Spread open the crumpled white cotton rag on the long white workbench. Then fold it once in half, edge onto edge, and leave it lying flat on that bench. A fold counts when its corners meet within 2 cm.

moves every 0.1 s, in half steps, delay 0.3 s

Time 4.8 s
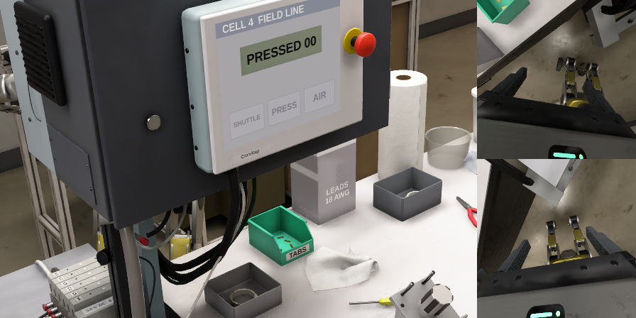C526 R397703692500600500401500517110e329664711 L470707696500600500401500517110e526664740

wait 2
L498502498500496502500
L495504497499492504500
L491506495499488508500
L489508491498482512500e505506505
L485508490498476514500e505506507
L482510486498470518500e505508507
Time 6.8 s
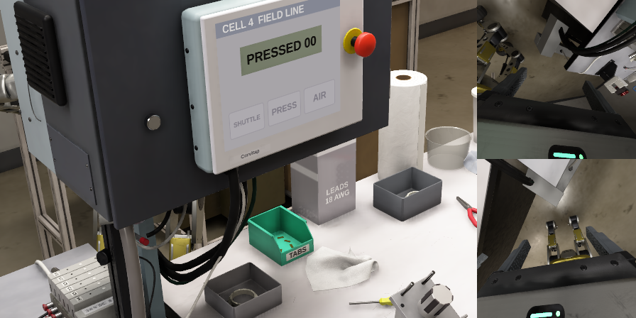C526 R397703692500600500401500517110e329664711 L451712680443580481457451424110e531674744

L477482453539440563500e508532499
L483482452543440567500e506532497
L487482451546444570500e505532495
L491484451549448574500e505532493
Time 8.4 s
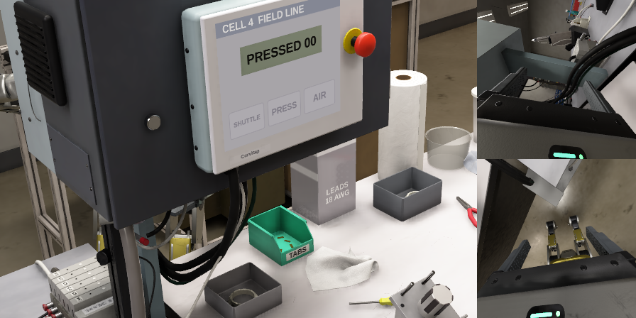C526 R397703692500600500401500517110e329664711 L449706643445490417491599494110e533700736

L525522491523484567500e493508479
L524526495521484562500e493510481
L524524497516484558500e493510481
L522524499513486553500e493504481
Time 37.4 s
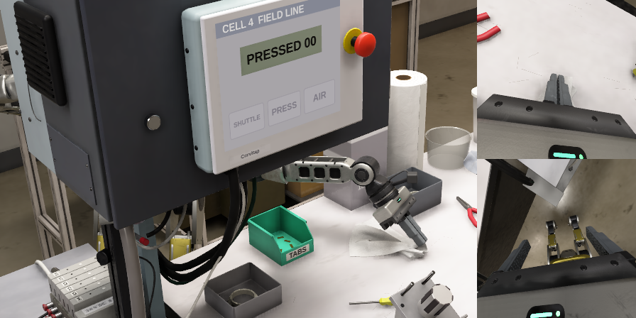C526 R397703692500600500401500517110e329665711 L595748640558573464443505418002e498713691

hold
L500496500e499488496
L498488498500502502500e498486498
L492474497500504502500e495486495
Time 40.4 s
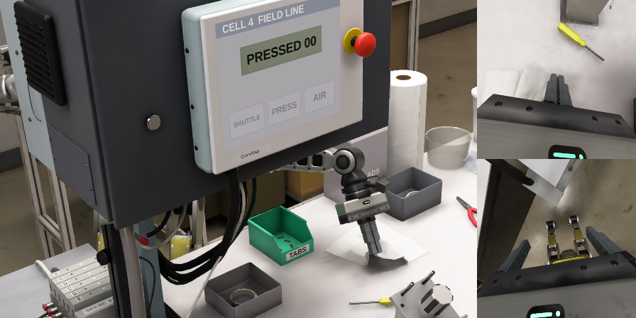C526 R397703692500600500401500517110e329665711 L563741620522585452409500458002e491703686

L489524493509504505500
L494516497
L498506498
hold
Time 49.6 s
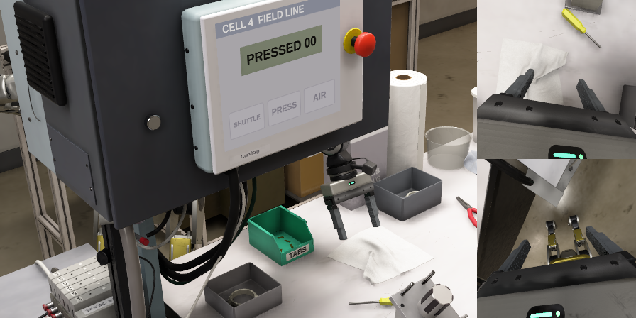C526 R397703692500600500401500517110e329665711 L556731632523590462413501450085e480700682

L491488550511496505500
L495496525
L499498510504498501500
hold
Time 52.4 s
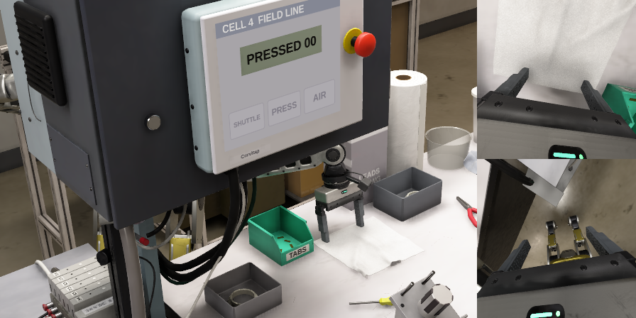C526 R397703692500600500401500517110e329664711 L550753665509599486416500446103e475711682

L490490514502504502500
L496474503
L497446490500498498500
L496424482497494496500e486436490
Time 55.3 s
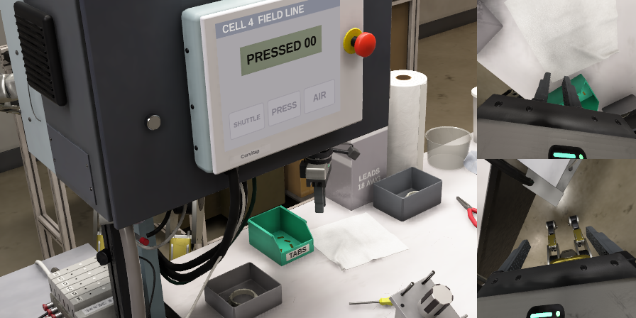C526 R397703692500600500401500517110e329664711 L536736666501600493480494402024e466695680

L488514500501464510500e502472502
L488514500501466510500
L488518500504466512500
L484526500504466512500
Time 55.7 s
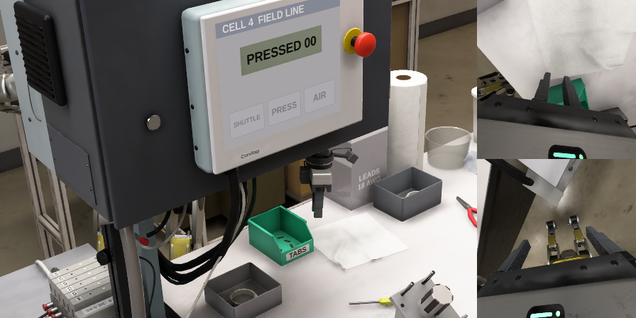C526 R397703692500600500401500517110e329664711 L534740666493600494508495400024e467694680

L478536501501468510500
L478544501501480506500
L482548502
L490536501
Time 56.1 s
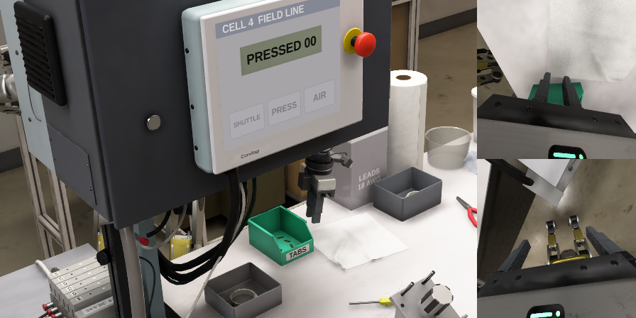C526 R397703692500600500401500517110e329665711 L531744666487599494534498406024e467693680

L496518501
L500506500
hold
hold
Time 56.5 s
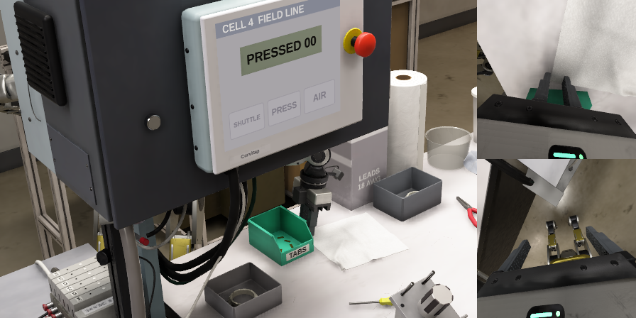C526 R397703692500600500401500517110e329665711 L527753666485599493542500409024e464698680

L500504500500500500476
hold
hold
hold
L502500498
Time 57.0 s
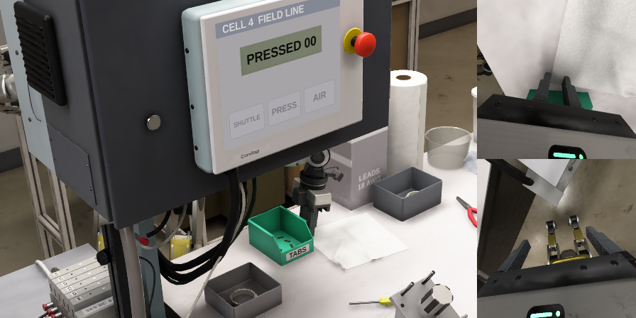C526 R397703692500600500401500517110e329665711 L527753666485599492542499409020e464698680

L505492493
L510478486502500498500
L513462480501500496500
L517452474501500494500
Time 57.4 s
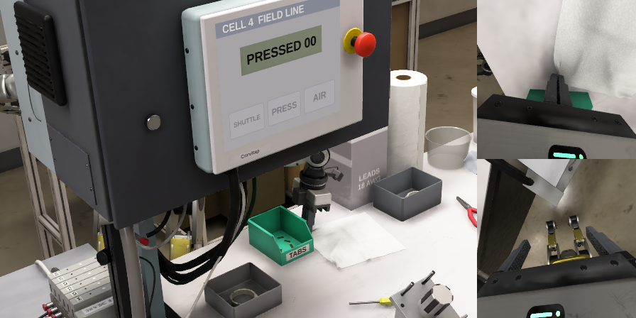C526 R397703692500600500401500517110e329665711 L527753666485599492542499409002e464698680

L518450467501500494500
L521452463501500494500
L523456461501500492500
L522462457499500490500
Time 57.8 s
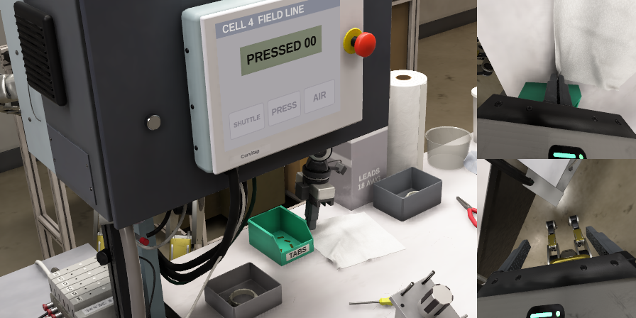C526 R397703692500600500401500517110e329665711 L530746662488599493542499409002e466695680

L522470453497500490500
L520478457497500492500
L516484470
L508492483498500498500
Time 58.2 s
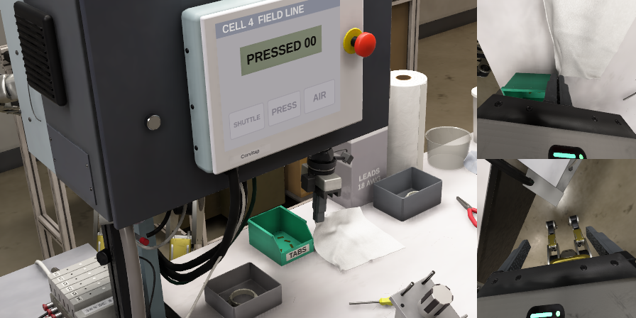C526 R397703692500600500401500517110e329665711 L535736653494600494542497409002e471691681

L503498494498500498500
hold
hold
hold
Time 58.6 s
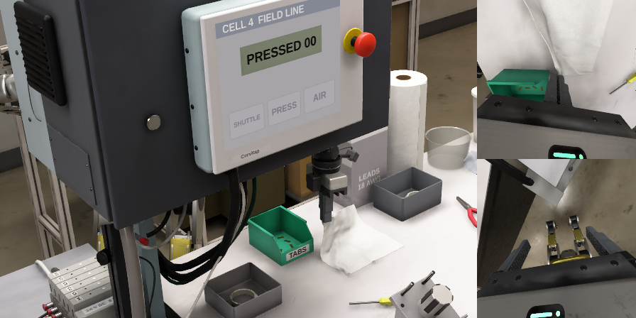C526 R397703692500600500401500517110e329665711 L538733646497600493542495409002e476689682

hold
hold
hold
hold
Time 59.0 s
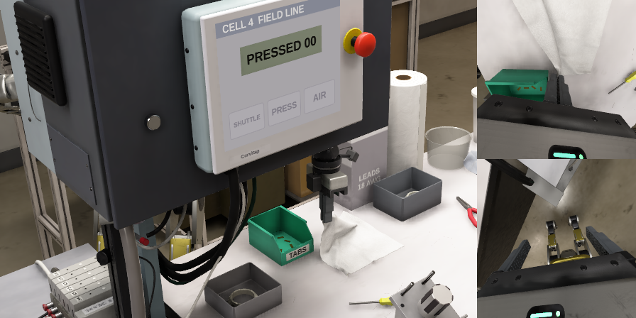C526 R397703692500600500401500517110e329665711 L538733646498600492542494410002e476689682

hold
hold
L503502490500498498500
L507504479497494496500
L515506464495490495500
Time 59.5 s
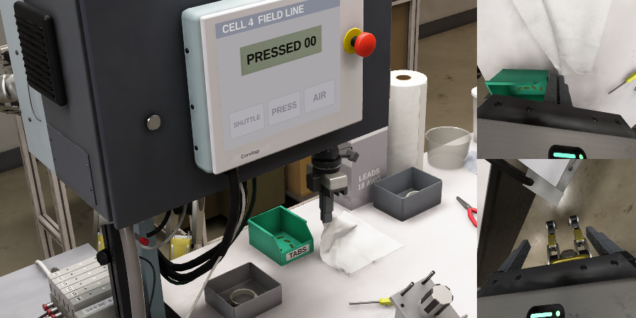C526 R397703692500600500401500517110e329665711 L538733646498600492542494410002e476689682

L522510451495488493500
L521516447493488491500
L519524449491488491500
L516530455491488491500
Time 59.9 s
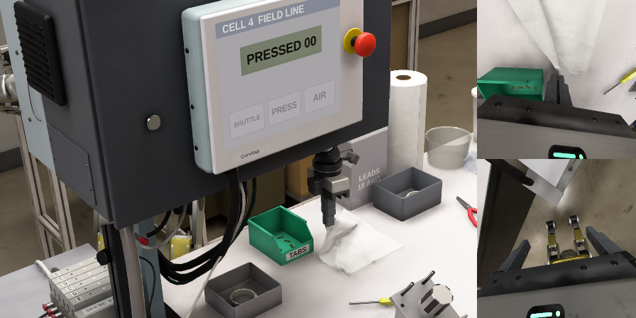C526 R397703692500600500401500517110e329665711 L540734642501600491546492411002e478690682

L515534464493488491500
L514536470493492493500
L513536476493494495500
L511534480494496497500
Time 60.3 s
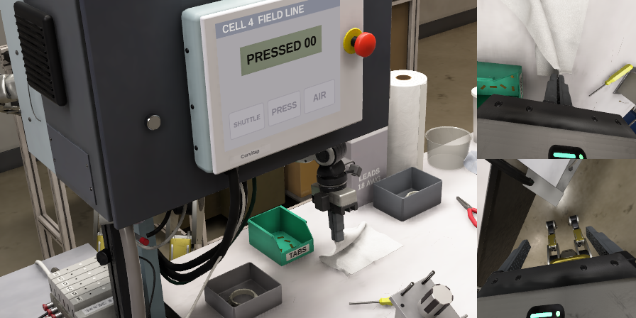C526 R397703692500600500401500517110e329665711 L544739631508599486553484417002e484693684

L508532483495496497500
L507526489495496497500
L505518491
hold
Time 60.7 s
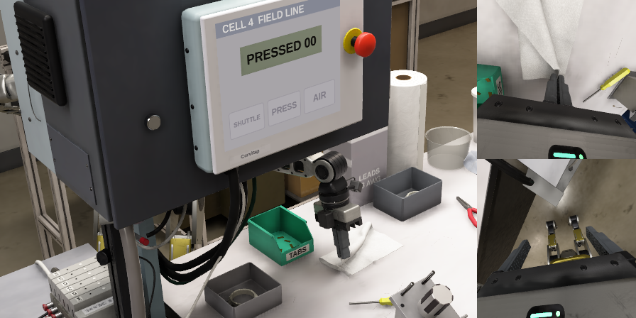C526 R397703692500600500401500517110e329665711 L547746625512598482556478420002e487698685

hold
hold
hold
L500500500500500500522
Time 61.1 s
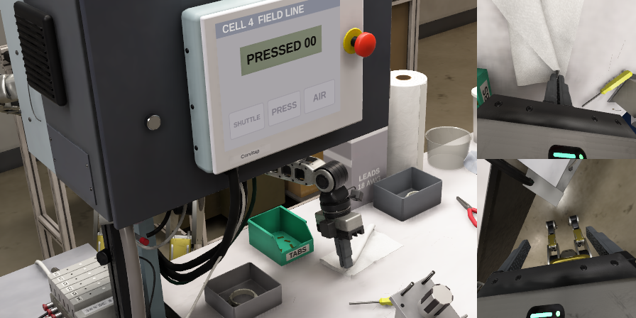C526 R397703692500600500401500517110e329665711 L548750623514597481557476422002e489700685

hold
hold
hold
hold
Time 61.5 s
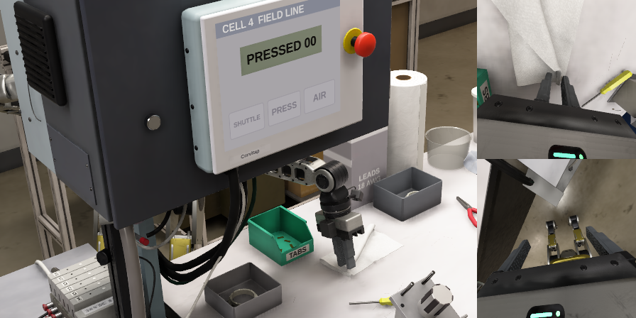C526 R397703692500600500401500517110e329665711 L548750623514597481557476422024e489700685

L500494500
L500484502502500502500
L503468510505498503500
L509452519507494505500
L516450540507490505500
L525460567507484507500e483474496
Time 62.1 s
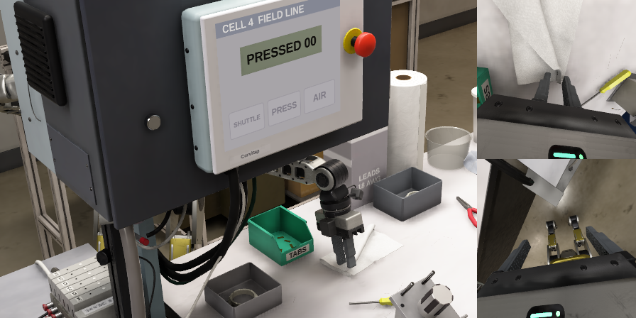C526 R397703692500600500401500517110e329665711 L548749624514597481557477421024e490699686

L527466577507480507500e485474494
L529466581507480507500
L531466581507480507500
L529468579507480507500
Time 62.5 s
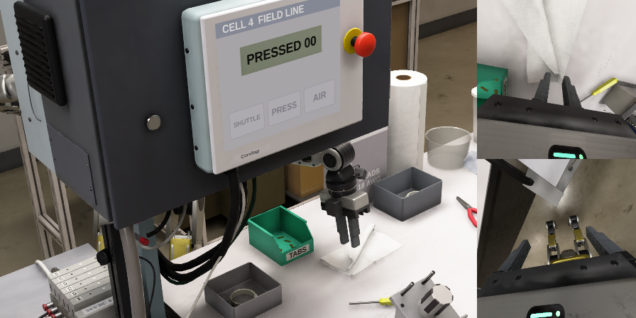C526 R397703692500600500401500517110e329665711 L551739632511599487564483425024e491693686

L525474565507482505500
L516480546505488503500
L509490525502494502500
L503498510
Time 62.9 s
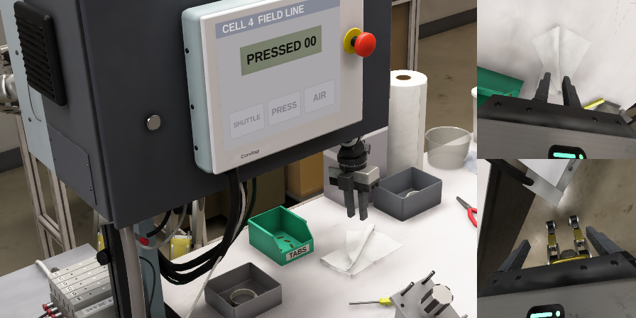C526 R397703692500600500401500517110e329665711 L558732650507599493576490435024e491689687

hold
hold
L498506500502494500500
L497512505504488501500
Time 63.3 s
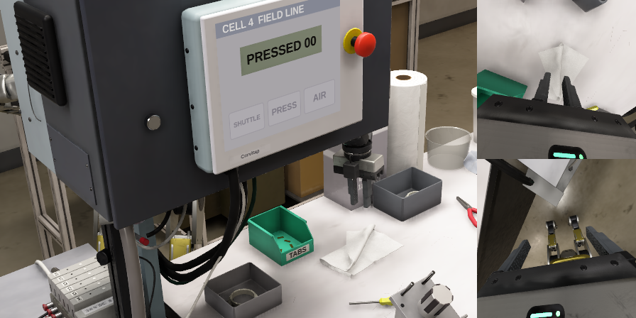C526 R397703692500600500401500517110e329665711 L560729656506600495580492440024e492688688

L495520509508480501500
L493528511510472501500
L489532512510468501500
L490532514510468501500
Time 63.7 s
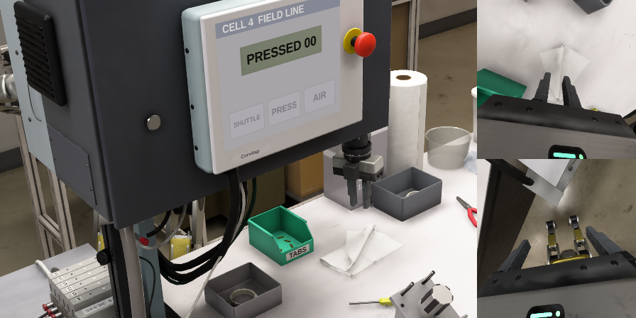C526 R397703692500600500401500517110e329665711 L560730657506600497582494443024e492689687

L492532513510468501500
L490534514510470501500
L488544516508472501500e489522495
L488554516506478501500e487524494
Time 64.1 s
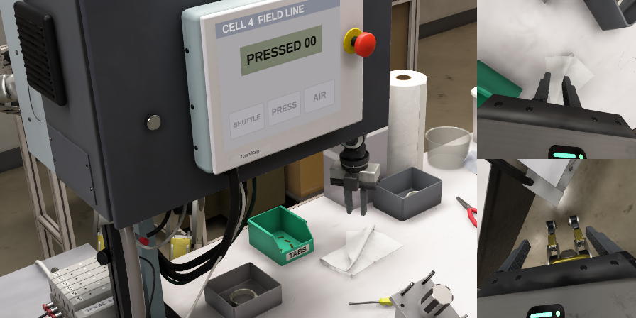C526 R397703692500600500401500517110e329665711 L558737659505600506593498463024e491694686

L490552514504488501500
L493544509
L497532505
L500516500
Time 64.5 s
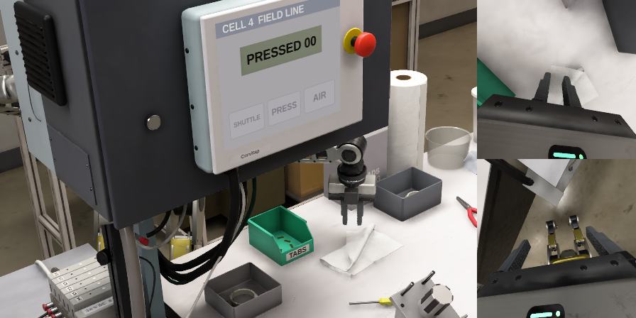C526 R397703692500600500401500517110e329665711 L556746663502599513598500483024e489699685

L500506500
hold
hold
L500502500500500500476
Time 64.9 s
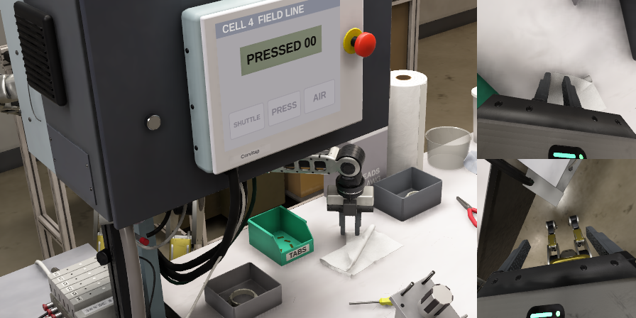C526 R397703692500600500401500517110e329665711 L555753664502599514599500484024e488703685

hold
hold
hold
L502496500500502500500
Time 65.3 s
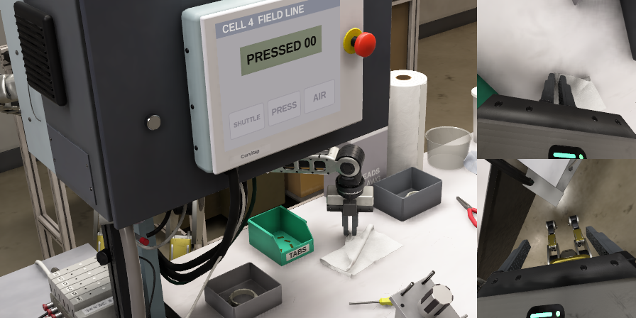C526 R397703692500600500401500517110e329665711 L555753664502599513599500484002e487703685

L504486499500506500500
L509470495498512498500
L517454490493520495500
L526448484489528493500
L535454479489532491500
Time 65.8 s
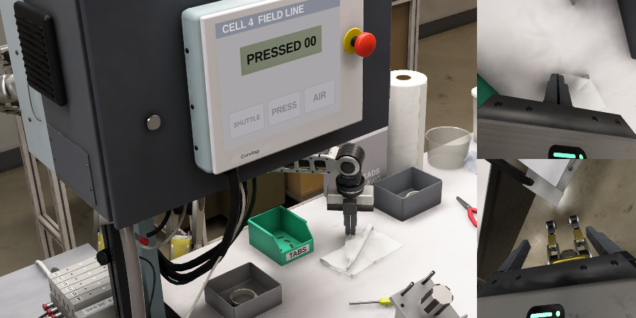C526 R397703692500600500401500517110e329665711 L555752664502599514598500482002e488702685

L541468476489534491500
L545480476489536491500
L547494475487536494500
L547506477487536494500
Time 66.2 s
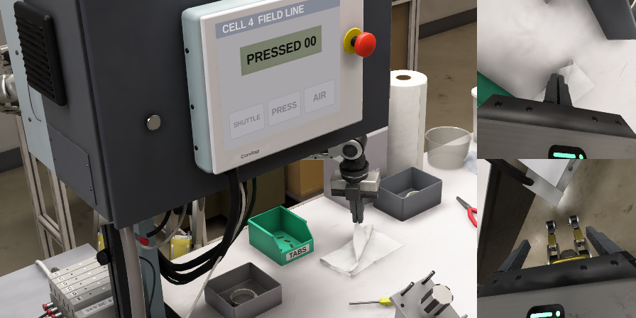C526 R397703692500600500401500517110e329665711 L560742661509599506593494464002e490697686

L545518478487534494500
L539528478489528493500
L534532481491524495500
L526534484494520497500
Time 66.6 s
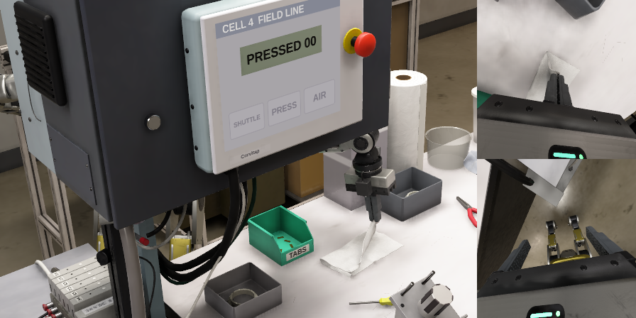C526 R397703692500600500401500517110e329665711 L570740655514599494580485441002e499695690

L521530489494514497500
L513522492496510499500
L507512493498506498500
hold
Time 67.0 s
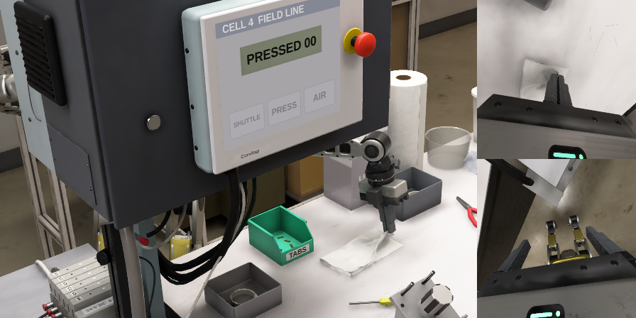C526 R397703692500600500401500517110e329665711 L578747651515598485567479428002e507698696

hold
hold
L502500498501502496500
L503500495505502491500
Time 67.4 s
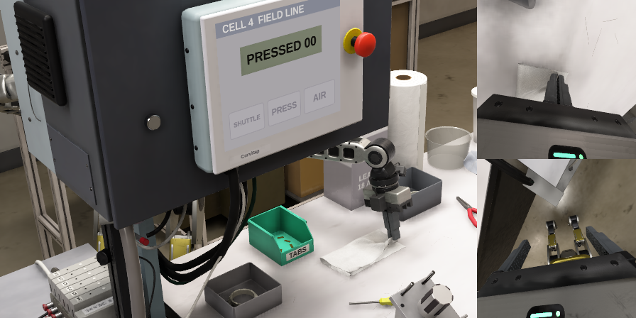C526 R397703692500600500401500517110e329665711 L580750650516597482563476426002e510699698

L505498493512502484500
L507498491515502478500
L507498491511502480500
L505498495508502487500
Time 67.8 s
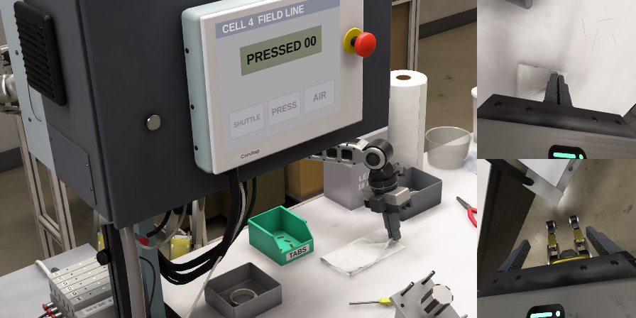C526 R397703692500600500401500517110e329665711 L580750649520597485561475425002e509699697

hold
hold
hold
L500500498500500500522
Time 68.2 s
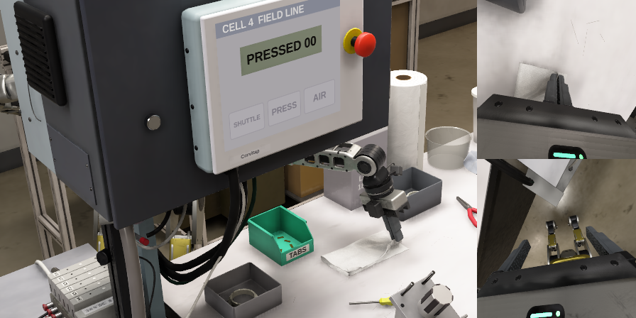C526 R397703692500600500401500517110e329665711 L582750648532595492557474422002e506701695

hold
hold
hold
L500496500
L500486502
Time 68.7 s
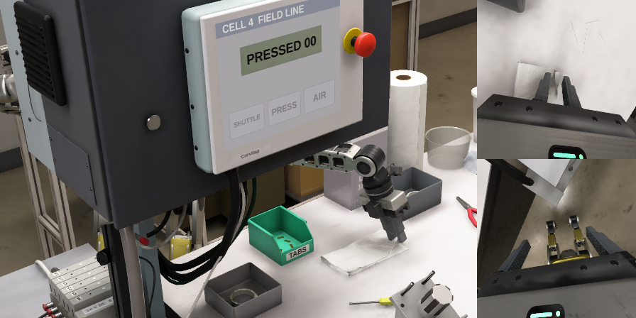C526 R397703692500600500401500517110e329665711 L582750648532595492557474422024e506701695

L494470501497500505500
L484452500495502511500
L466444501495504519500e492456497
L446446501494504527500
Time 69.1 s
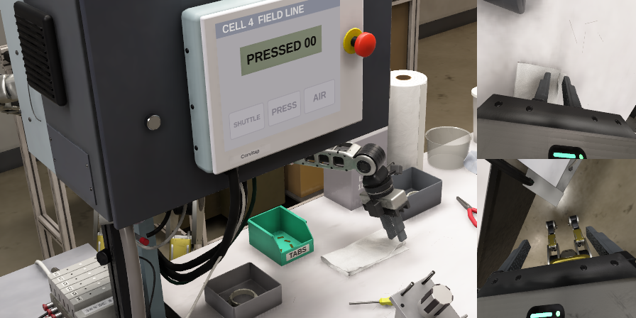C526 R397703692500600500401500517110e329665711 L582748648532595492557474422024e506700695

L431450499492504531500
L428450502492506531500
L436458503494506527500
L454470502496504519500
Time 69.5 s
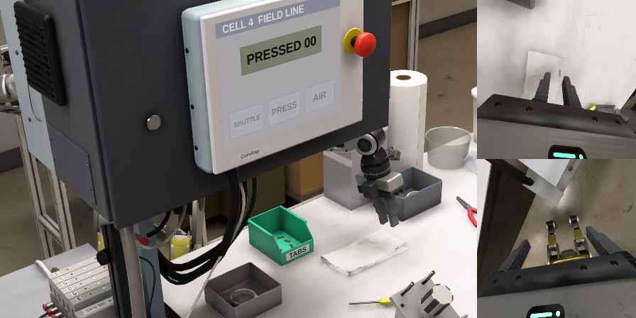C526 R397703692500600500401500517110e329664711 L574737648518597487558479421024e504692694

L474484500499502510500
L490492499
L498498500500500502500
hold
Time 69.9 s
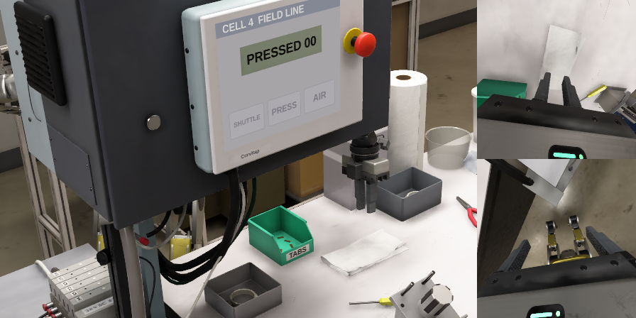C526 R397703692500600500401500517110e329665711 L561728648499598482558486420024e499686691

hold
L507510505504500497492
L515520510509498493500
L526536517518496485500
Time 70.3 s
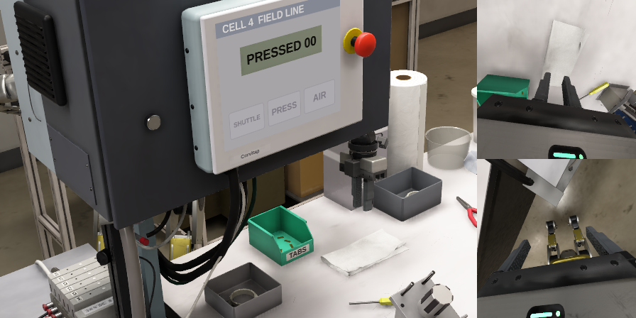C526 R397703692500600500401500517110e329665711 L560727648497598482559487420024e499685692

L534546524524496481500
L538550527526496480500
L540552527526496480500
L540556527522496481500
